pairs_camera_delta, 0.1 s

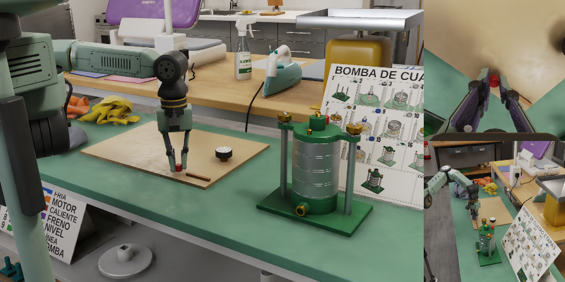R -85 54 1147, 4 93 36, 100 -6 4, 15. Base. Camera 495, -4 -93 -36

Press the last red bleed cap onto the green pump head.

position x=-1 y=-25 z=-10 rotation rx=+0.1 ry=+0.0 rz=+0.0 grip=-7
